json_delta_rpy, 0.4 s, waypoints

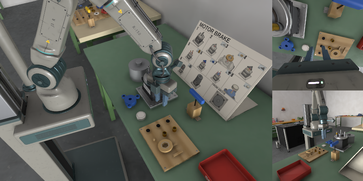R 458 -159 133, 0 0 -100, 46 -89 0, 28. Base. Camera 247 -672 737, 15 70 -70, 95 -29 -8

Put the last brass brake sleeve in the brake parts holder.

{"arm": {"position": {"x": 25.7, "y": 122.0, "z": 71.4}, "rotation": {"roll": 0.0, "pitch": 0.0, "yaw": -15.6}}}
